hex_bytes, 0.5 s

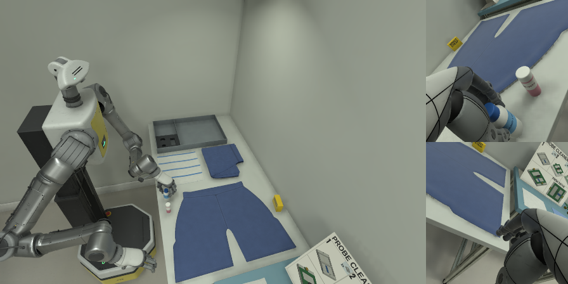R -251 1036 391, 0 100 0, 100 0 6, 104, tips 9 -10 133, 25 112 135, 7 113 135, -11 113 131. L -204 1100 812, 0 100 0, -97 0 24, 28, tips 15 -28 134, 25 -72 136, 7 -72 135, -11 -67 131. Base. Camera 1159, 4 65 76, 100 -6 0

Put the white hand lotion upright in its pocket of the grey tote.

8008008008008008000008008008008008008008008008008008008007DC7FF647800800800DE17FE83480F8037D28108007E780C800800800800800800
